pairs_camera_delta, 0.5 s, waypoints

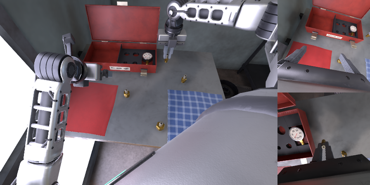R 137 -177 645, 0 57 82, 100 2 -1, 11. L -165 -71 497, 6 -9 99, 100 7 -5, 110. Base. Head -33 55. Camera 502, 0 -57 -82

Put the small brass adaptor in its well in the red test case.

R: position x=-20 y=-23 z=-33 rotation rx=-0.1 ry=-0.2 rz=-0.3 grip=-4 | L: position x=+0 y=+0 z=+0 rotation rx=-0.1 ry=-0.4 rz=-0.5 | base forward=+0 left=+0 turn_left=+0.0 | head pan=+0.1 tilt=+0.0
